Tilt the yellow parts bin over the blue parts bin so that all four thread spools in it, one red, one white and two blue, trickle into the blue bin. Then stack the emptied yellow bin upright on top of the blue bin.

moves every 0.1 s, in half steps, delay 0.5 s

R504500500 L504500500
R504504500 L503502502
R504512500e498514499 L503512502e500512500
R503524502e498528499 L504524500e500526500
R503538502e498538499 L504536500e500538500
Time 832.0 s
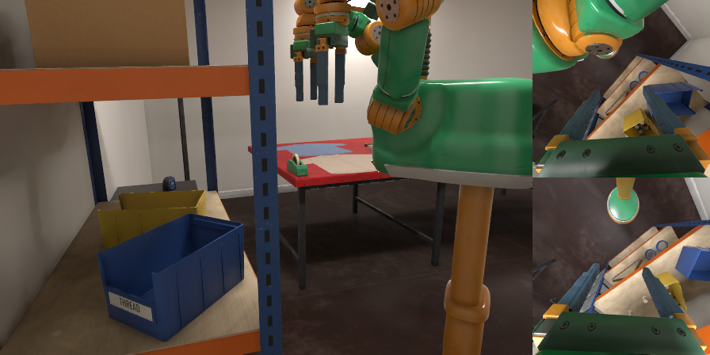C514 R528507499499600500449500414080e574469508 L534507437501600501448501414080e554468396

R504548500e503538502 L502546501e499544497
R504552500e506540506 L502552501e498546496
R504546500e502540504 L504548500e498546496
R503542502e500542500 L504542500e498542499
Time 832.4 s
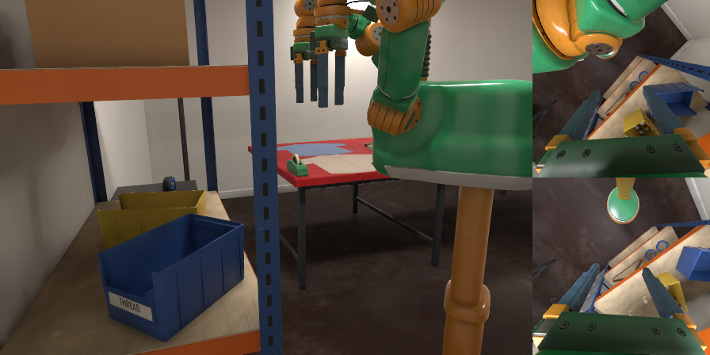C514 R528510499499600500449500414080e574471508 L534510437501600501448501414080e554471396

R503542502e500542500 L503540502e500542500
R504542500e500542500 L503540502e500542500
R504540500e498544499 L503540502e500542500
R503540502e498544499 L503540499e500542500
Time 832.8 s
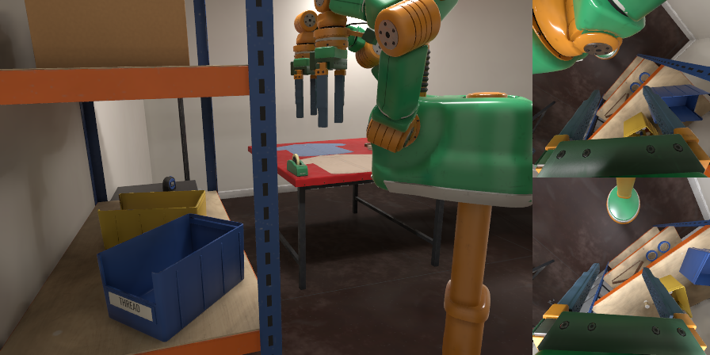C514 R528520499499600500449500414080e575479509 L534520437501600501448501414080e554480395

R503542502e500542500 L503542499e500542500
R504542500e500540500 L503540502e498542499
R504540500e500542500 L503540502e497542501
R504540500e498542499 L504540500e500542500
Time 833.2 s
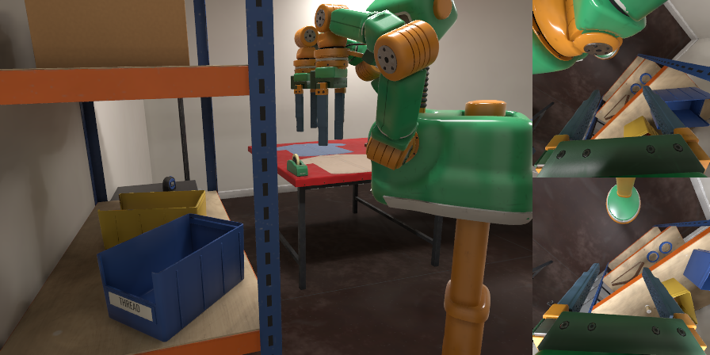C514 R528529499499600500449500414080e575488509 L534529437501600501449501414080e554489395

R503540502e498542499 L504540500e500542500
R503540502e498542499 L502540501e500542500
R504540500e498542499 L502540501e499542502
R503536499e496546495 L503534502e501540503
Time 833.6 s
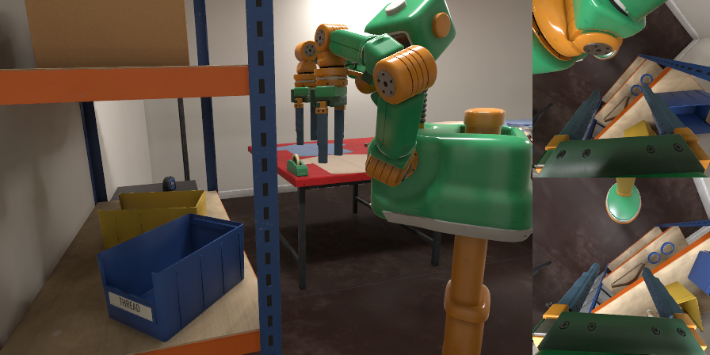C514 R528537499499600500449500414080e575497509 L534538437501600501449501414080e554498395

R503524499e492544493 L504524500e501534505
R503512502e494526494 Le501518503
Re498508499
hold
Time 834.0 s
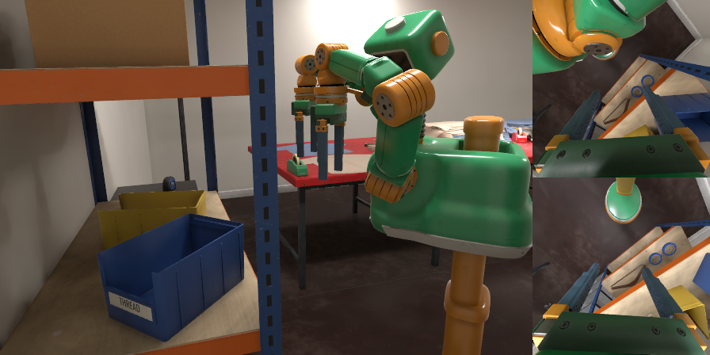C514 R528546499499600500449500414080e575506509 L534547437501600501448501414080e554506395

L503502502
hold
L502502501502500501460
L488512497510498510460
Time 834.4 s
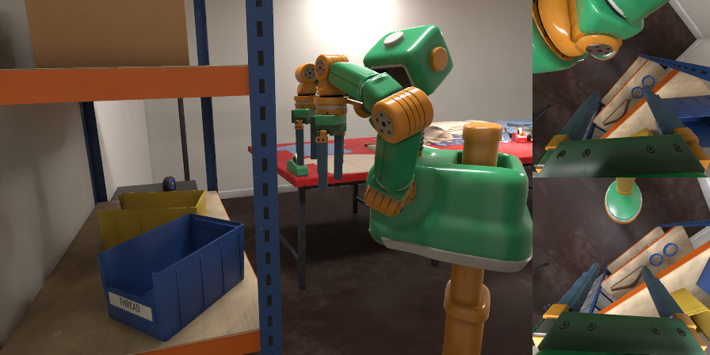C514 R528549500499600500449500414080e574511508 L534550437501600501449501414080e554511396

L468524491520494521461e488550449
L447530488532490532500e481580429
L429530487542490540500e473608427
R503500499 L430520494536492537500e466602446
L442508501526492531500
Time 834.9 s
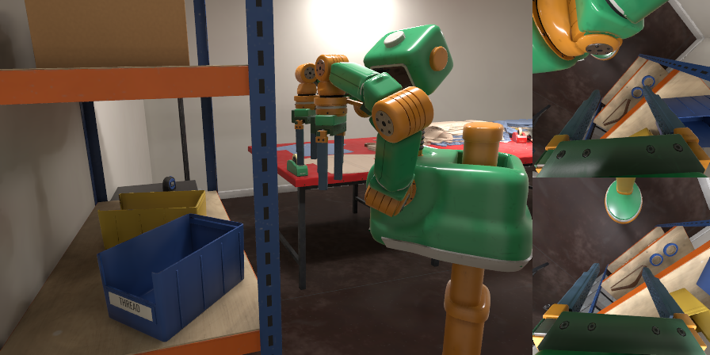C514 R528549500499600500449500414080e574511508 L533550437500600502449502414063e554512394

L450500503519492527500
L451500502518492524500e462568494
L436494502518492529500e486554492
L413484503522490538500e527534485
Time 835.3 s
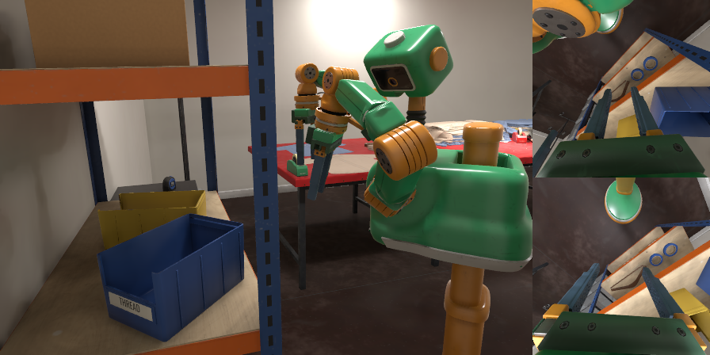C514 R528549499499600500449500414080e574511508 L521556434476594526452512413035e549532380

L394480499523486541500e545522482
L389480496521484540500
L390486499514484536500
L390494503508482530500
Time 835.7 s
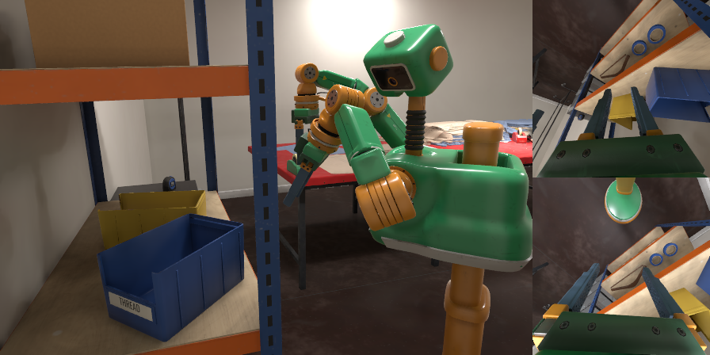C514 R528549500499600500449500414080e574511509 L509557435458582538454517413035e542545378

L392504511504478525500
L395510518500476521500
L402512526494472518500
L406514536494468515500
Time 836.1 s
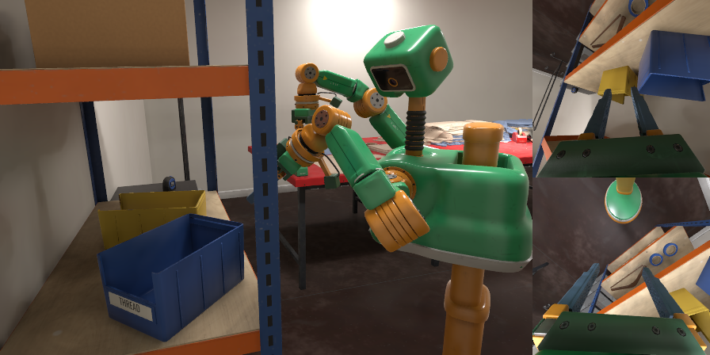C514 R528549499499600500449500414080e574511508 L487553436435562545457519412035e547548376

L418512543493466512500e393536586
L432508546490464510500e407526601
L449504544491466508500
L465502540492470507500
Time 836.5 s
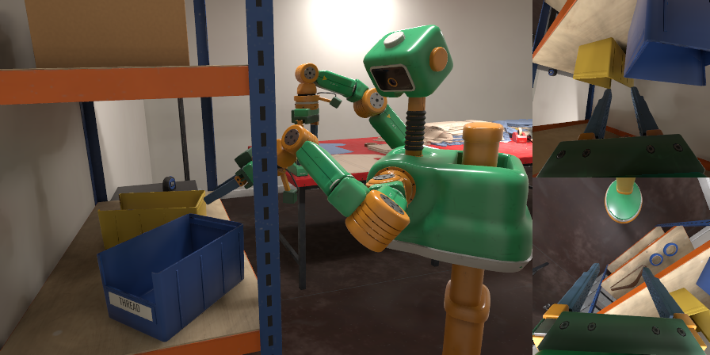C514 R528549499499600500449500414080e574511508 L464555439421550535468515406035e533550382

L482502527493480505500
hold
L501500498
hold
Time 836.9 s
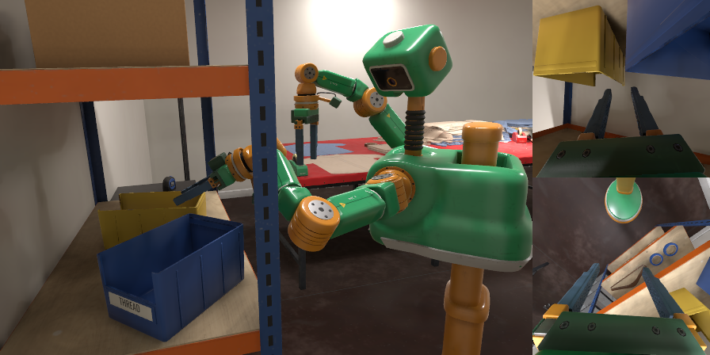C514 R528549500499600500449500414080e574511509 L447557448412546512490506401035e513556402

hold
hold
hold
L507498504
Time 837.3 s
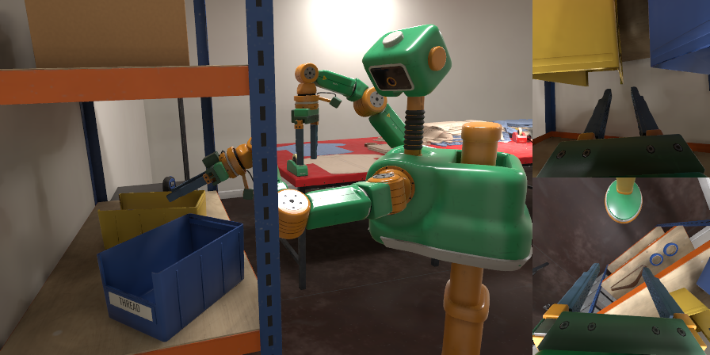C514 R528549500499600500449500414080e574511508 L443557453410544500501502400035e510556410

L507498504
hold
L503500499500498500500
hold
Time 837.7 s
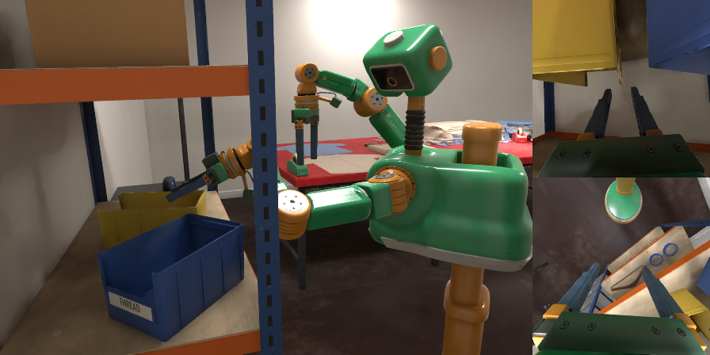C514 R528549499499600500449500414080e574511509 L443558453410544500501503400035e510556410

L502502501
L490516501
L476530502
L468538503
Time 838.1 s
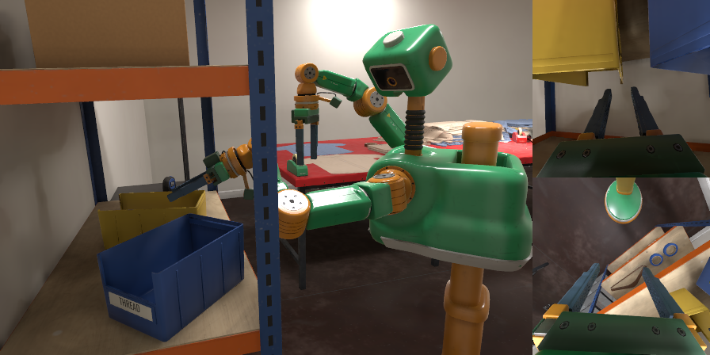C514 R528549499499600500449500414080e574511508 L443557453410544500501503400035e510556410

L467538502
L469534501
L475526499
L479520500
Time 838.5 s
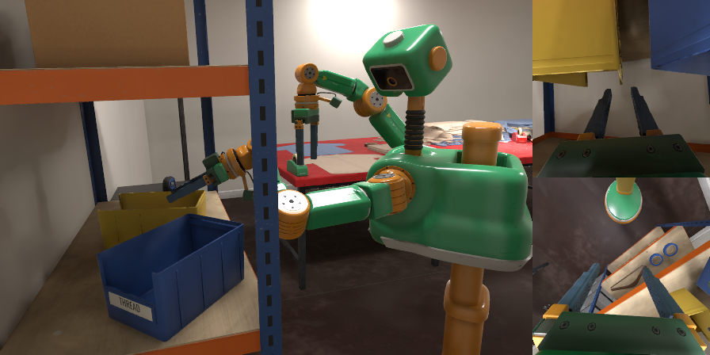C514 R528549500499600500449500414080e574511508 L441560453410544499502503400035e510557411

L482512499
L490506501
hold
hold
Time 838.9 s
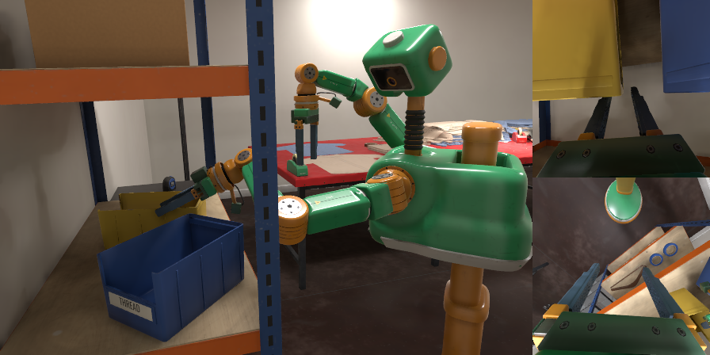C514 R528549499499600500449500414080e574511509 L434568454410544499502503400035e510560412

L504498500499500502464
hold
hold
hold
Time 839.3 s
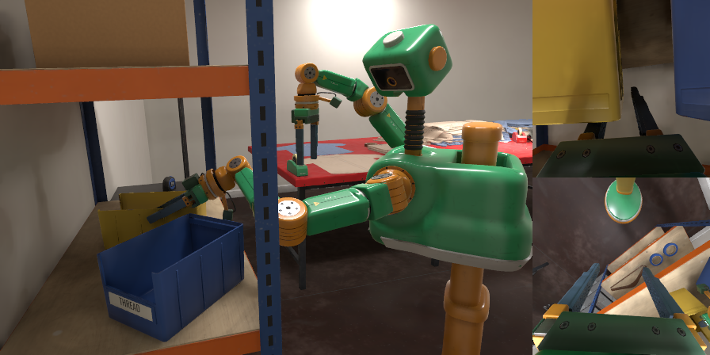C514 R528549499499600500449500414080e574511509 L430570454410544499502503400035e509561412

hold
L503494499
L503488499
L504478500
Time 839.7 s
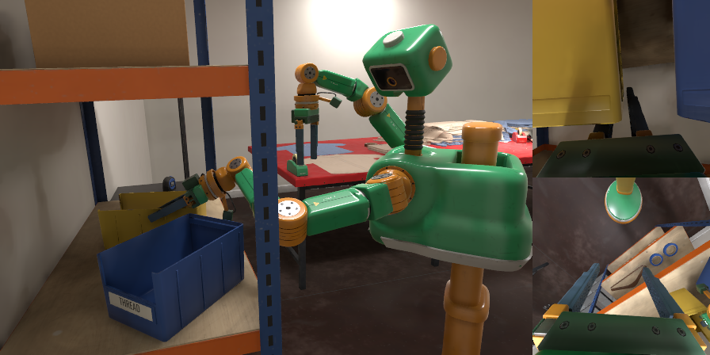C514 R528549499499600500449500414080e574511508 L430570454410543499502502400002e509561412

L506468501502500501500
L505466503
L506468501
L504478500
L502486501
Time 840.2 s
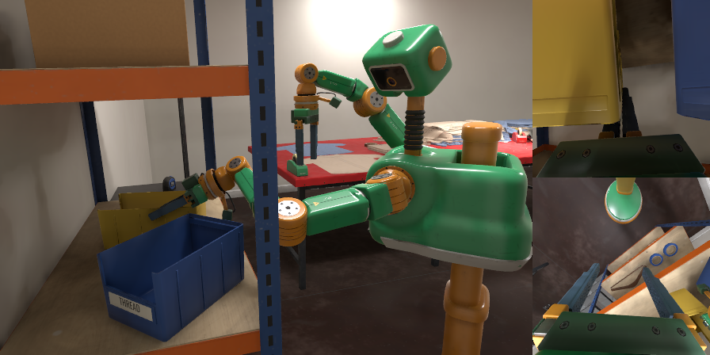C514 R528549500500600500449500414080e574511508 L430569453410544499502501400003e509560413

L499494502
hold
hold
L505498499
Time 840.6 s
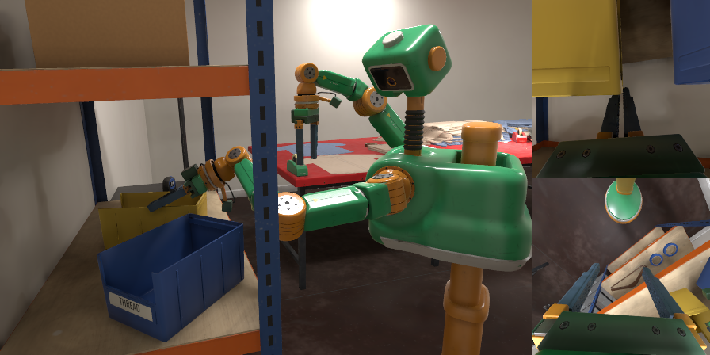C514 R528549499499600500449500414080e574510509 L430563454410544500502502400006e509557414

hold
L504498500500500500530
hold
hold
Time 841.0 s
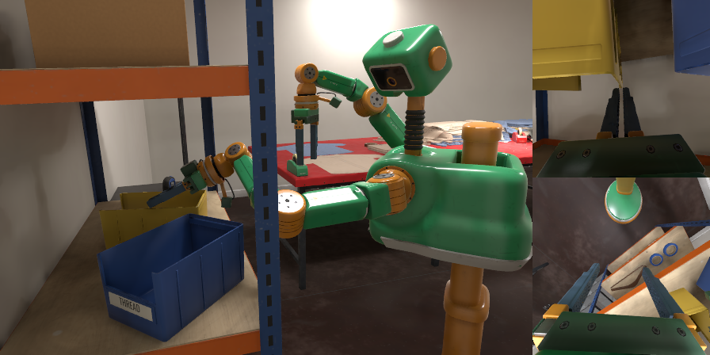C514 R528549500499600500449500414080e574511508 L430562454410543500502503400006e509557414

hold
L503502502
L508516502
L511532504500498500500
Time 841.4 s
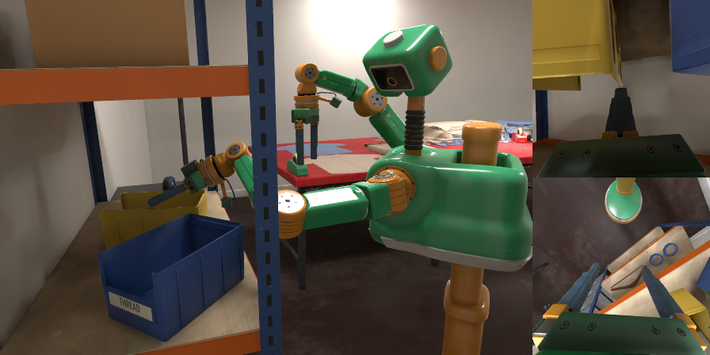C514 R528549499499600500449500414080e574511508 L430562454410543500502503400012e509557414

L511538504
L509532505
L508518502
L506506501
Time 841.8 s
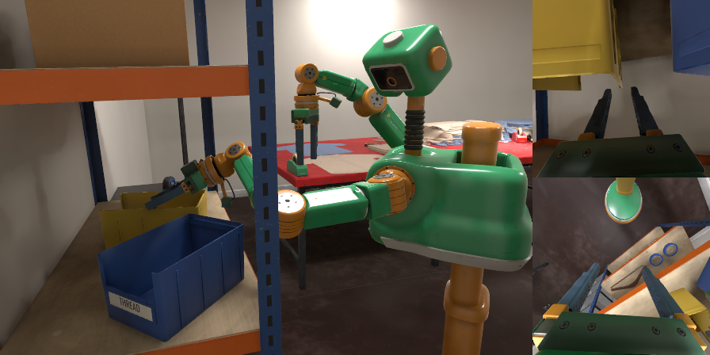C514 R528549499499600500449500414080e574511508 L430562454410543500502503400036e509558414

hold
L503498499500500500464
hold
hold
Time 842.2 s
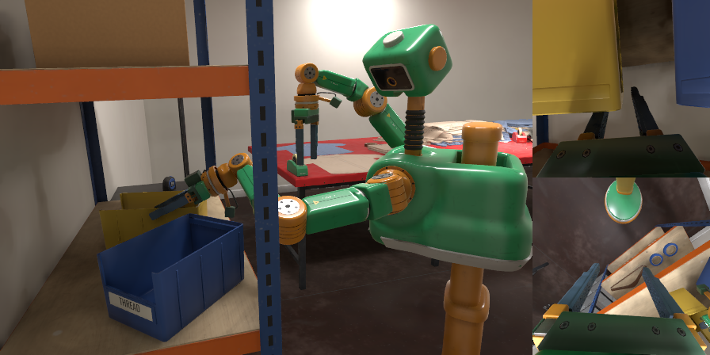C514 R528549499499600500449500414080e574511508 L431570454410543499503503400036e509561413

hold
L503498502
L503494502
L503488502
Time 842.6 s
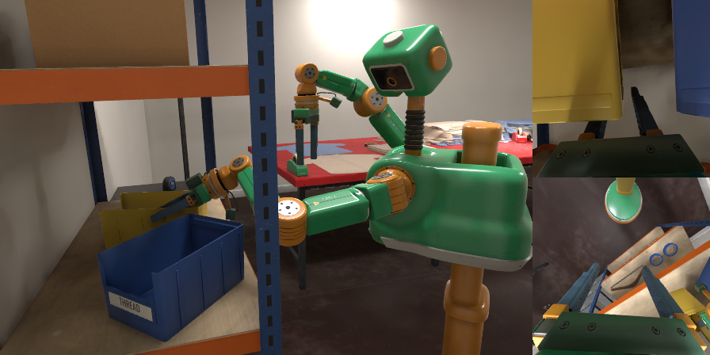C514 R528549499499600500449500414080e574511508 L432570454410543499503503400019e509561413

L504476500
L504468500
L504466500
L506470501
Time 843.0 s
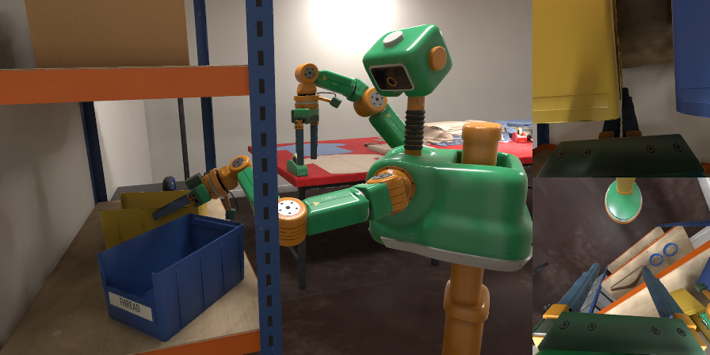C514 R528549499499600500449500414080e574511508 L432570454410544499503503400003e509560413

L506474501
L504482500
hold
hold
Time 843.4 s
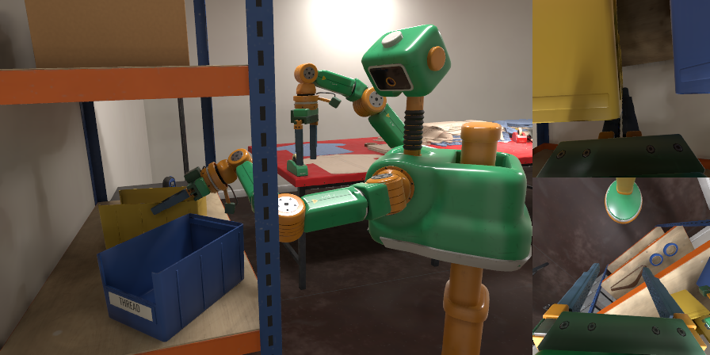C514 R528549499499600500449500414080e574510509 L432565454410544498503501400003e509558414

L504494500503498502500
hold
L503496502503500502500
hold
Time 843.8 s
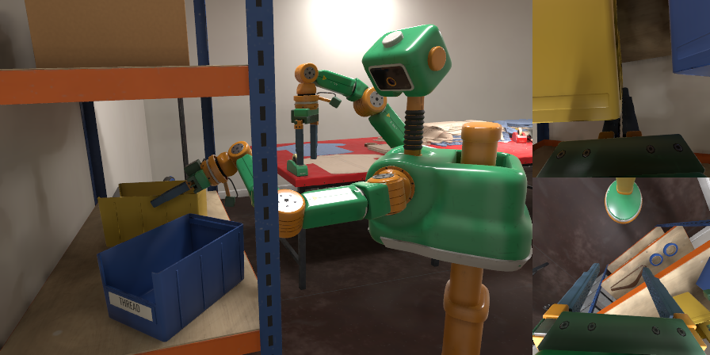C514 R528549500499600500449500414080e574510509 L432562454410544498503502400003e508557414

L504496500
hold
hold
L507494500
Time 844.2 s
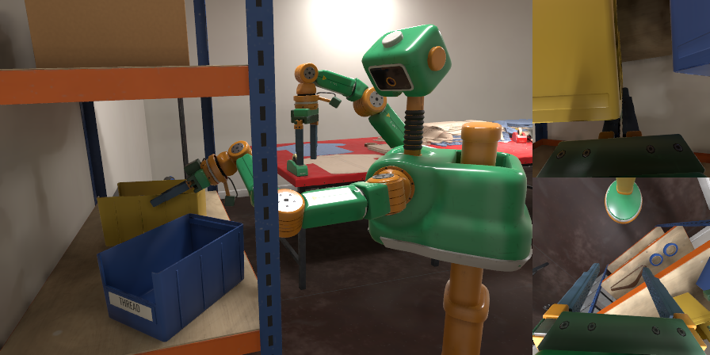C514 R528549499499600500449500414080e574510509 L432562454410544498503503400003e508557415

hold
hold
L504496500
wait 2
L525472489510498499500
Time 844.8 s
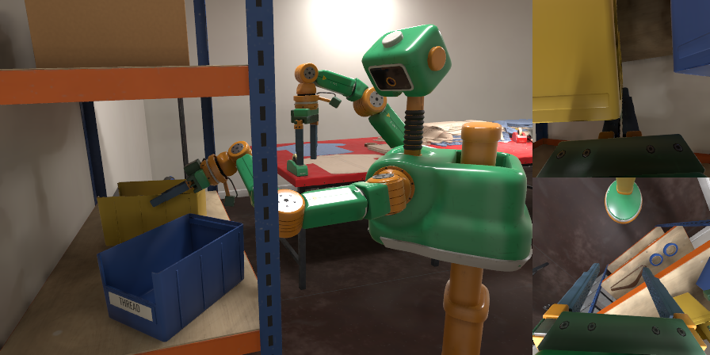C514 R528549500499600500449500414080e574510509 L432562454410544498503503400003e508557414

L544450479518496492500
L549448475527492490500
L542462476532488488500
L532474477537486489500
L527482477537486489500
L525486477537486491500
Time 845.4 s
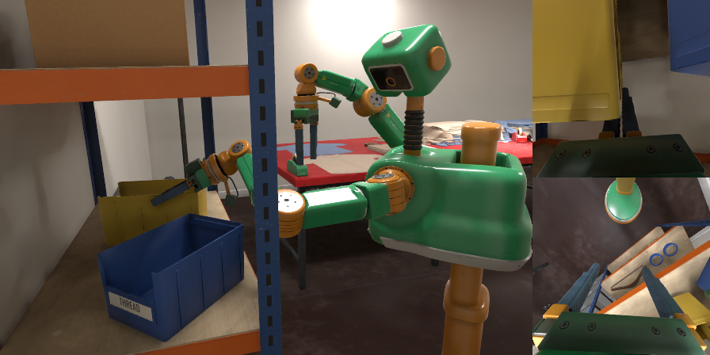C514 R527549500500600500449500414080e574510509 L433560453410545499503505400003e509556413

L526488476537486491500
L527486477537486491500
L528486475537486491500
L528484475538484494500
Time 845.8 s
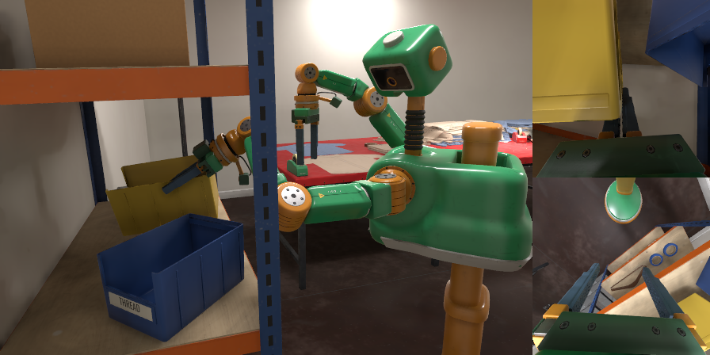C514 R528549499499600500449500414080e574511509 L442551447416554505512528405003e510552409

L529486473537482496500
L530486471535482495500e513506477
L532484468535482495500
L533484466535480495500
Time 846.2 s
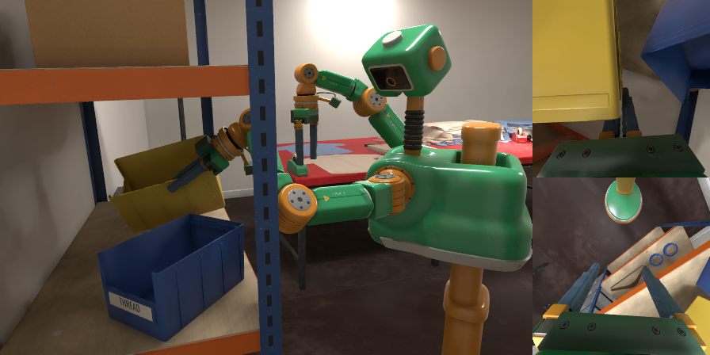C514 R528549499500600500449500414080e574511509 L447549442420558511524549416003e513552404

L536484465534478497500
L540484467532476500500
L541482468531474502500
L540482470530474504500
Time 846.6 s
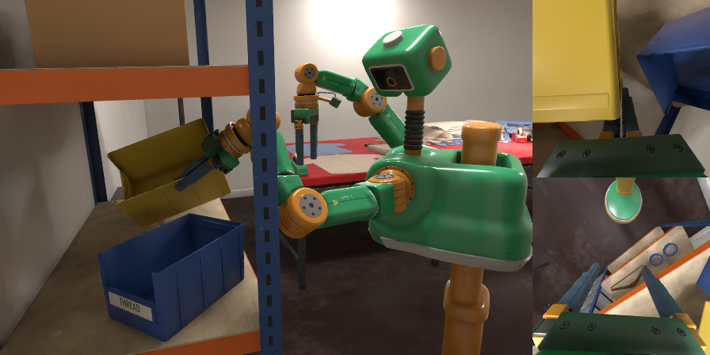C514 R528549499500600500449500414080e574511508 L452547436421559517536567435003e516553398

L536484474530474504500
L524490486529472505500
L511494497529472505500
L501496505530474508500
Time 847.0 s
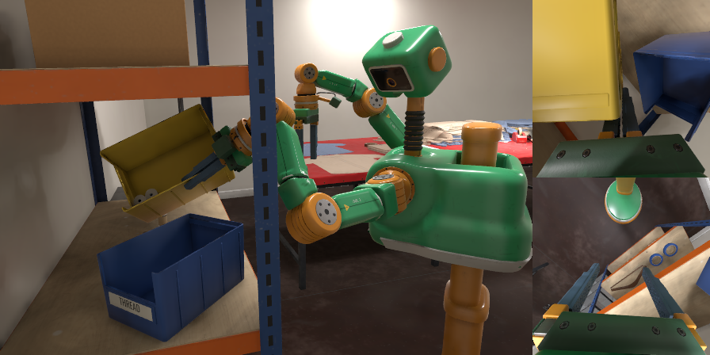C514 R528549499500600500449500414080e574511508 L459545428419557517546578459003e522552391

L498496508529476510500
L496498507528476512500
L494500506527476513500
L491502504526476515500
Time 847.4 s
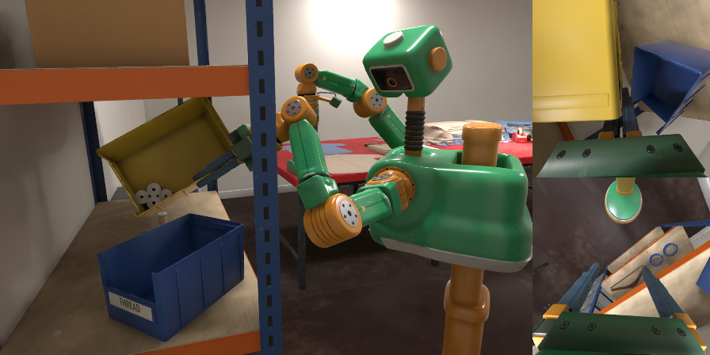C514 R528549499499600500449500414080e574511508 L465543423415552511550585486003e526551387

L487502502525476517500
L486504501522476517500
L489504498519478515500
L493504496519480515500
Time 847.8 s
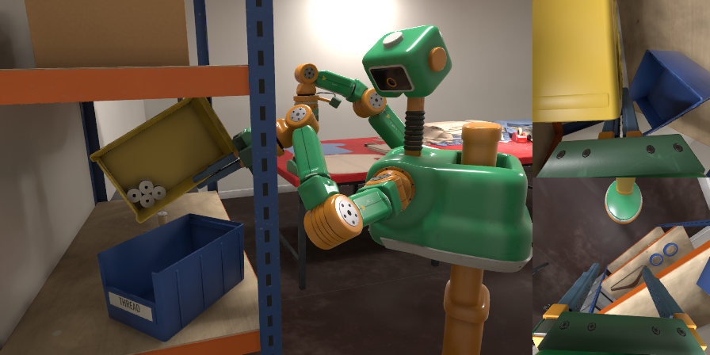C514 R528549500499600500449500414080e574511508 L463544424411545503545588513003e526552387

L495502493518482517500
L501504491518484517500
L503504490519486515500
L505504491519486515500
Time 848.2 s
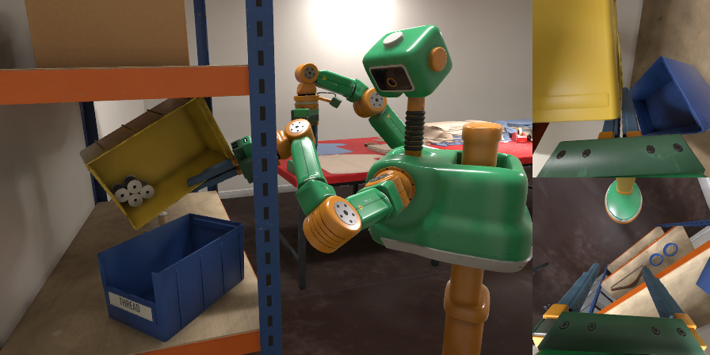C514 R528549499499600500449500414080e574511508 L460545424407535492531588536003e525554388

L504502489517486514500
L504502489516488512500
L505502487517490510500
L506500485516490512500
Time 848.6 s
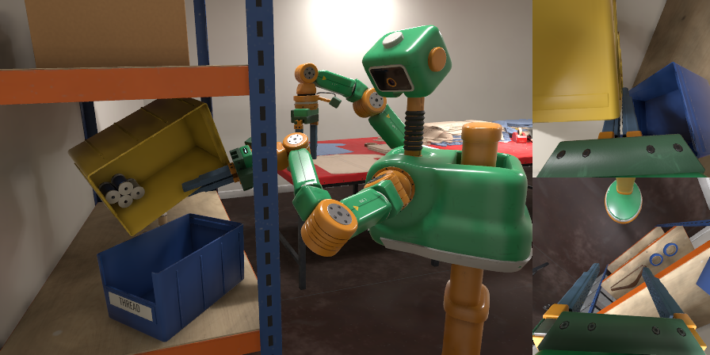C514 R528549499499600500449500414080e574511508 L458547422405527484515585551003e525554387

L505500484515492511500
L503498490509496505500
hold
hold
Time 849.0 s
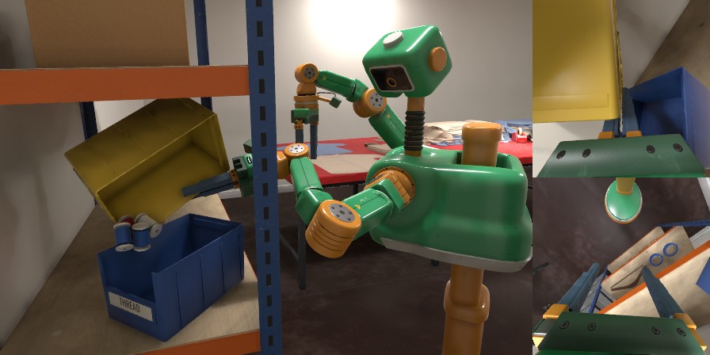C514 R528549500499600500449500414080e574511508 L458548419405521477502578563003e527554386

L505496503498500503500
hold
hold
hold
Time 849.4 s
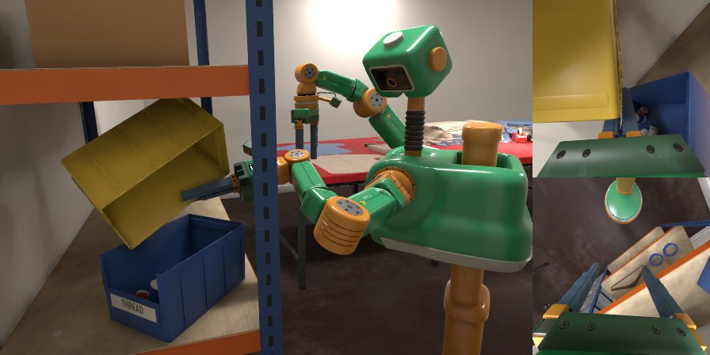C514 R528549499499600500449500414080e574511508 L458549416405520474496571570003e529552385

hold
hold
L499500486490496497500
L496502467482494492500
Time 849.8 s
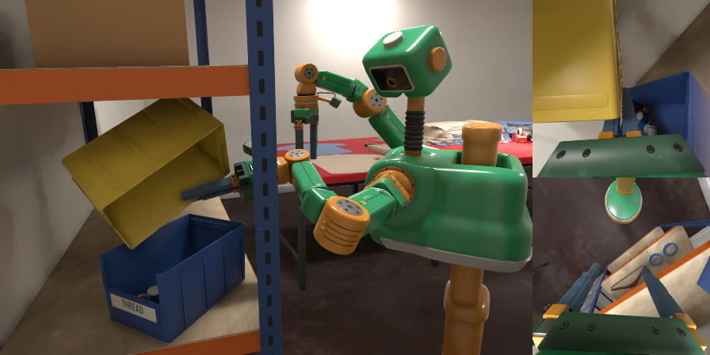C514 R528549500499600500449500414080e574511508 L458549416405519474496572570003e529552385

L491502451476490486500
L490500441472488484500
L493500440471490483500
L500500444468492484500
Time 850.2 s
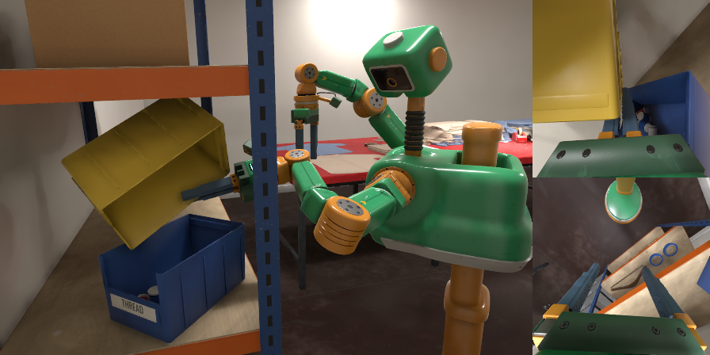C514 R528549499499600500449500414080e574511508 L458549416405519474496572569003e529552385

L509500452466494483500
L515500462466494483500
L517500471466496483500
L519500479468498484500
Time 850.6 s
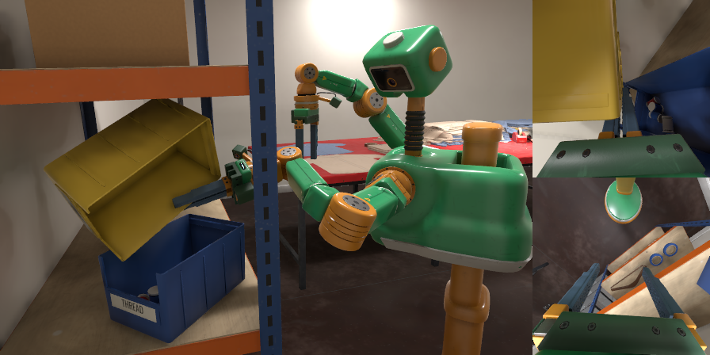C514 R528549499499600500449500414080e574511508 L455550405410526464502584555003e532549383

L521502487469502482500
L521502496470504480500
L521502503470506480500
L518500508469508482500
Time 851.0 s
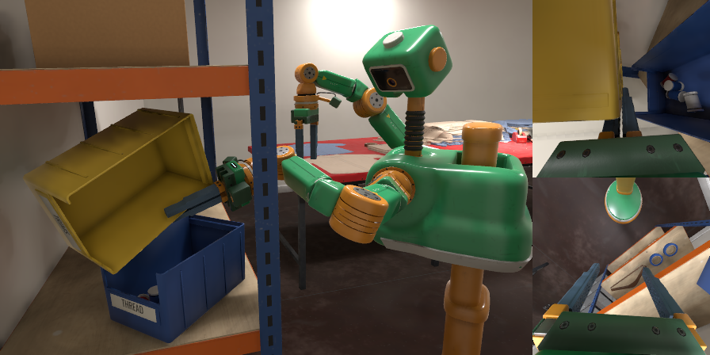C514 R528549499499600500449500414080e574511509 L456551395416529454513593534003e535546382

L515498511471512483500
L512496511473514482500
L511490509473514482500
L509484505473514482500
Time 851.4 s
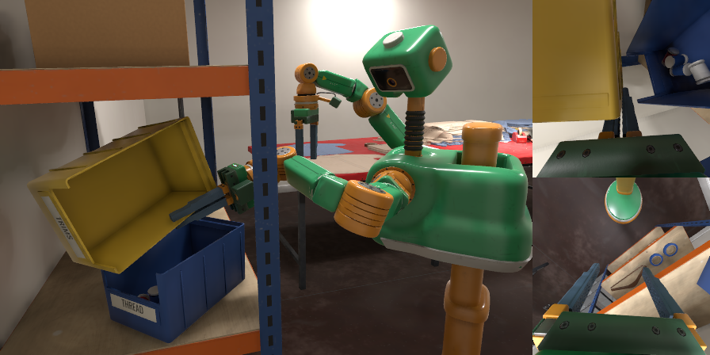C514 R528549499499600500449500414080e574511509 L460552393419530449529595511003e536544381

L507476500473514482500
L506470497472514484500
L506466494471514483500e509486501
L507464492472512481500
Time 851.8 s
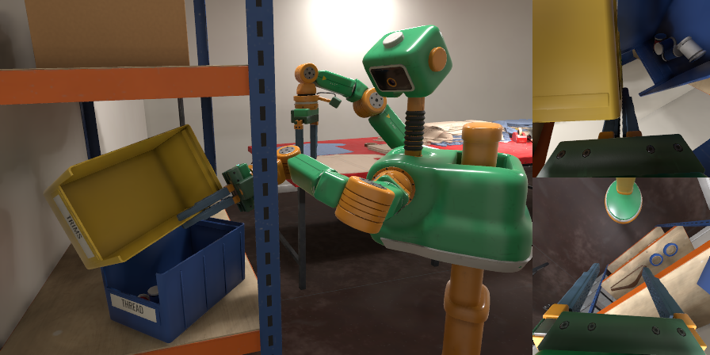C514 R528549499499600500449500414080e574511509 L462553394419532451543589487003e537542381

L508460493472510481500
L509460496472508481500
L510462499473506480500
L512462503474504478500
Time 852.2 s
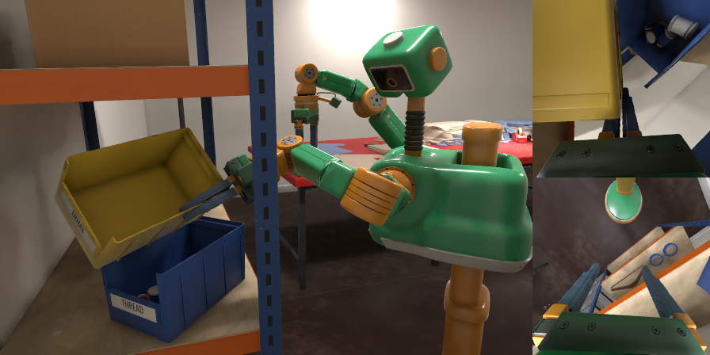C514 R528549499499600500449500414080e574511509 L463548394419534453553576464003e540538381

L515466506474502478500
L515472511475498476500
L515478518476494477500
L516482528476490477500
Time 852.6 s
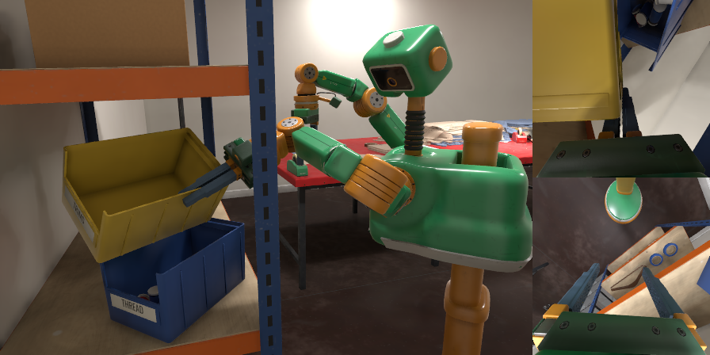C514 R528549499499600500449500414080e574511509 L464541392422539452562556445003e541531383

L518488536477488480500
L520492542479488484500
L521498540484490488500
L522502534489490491500
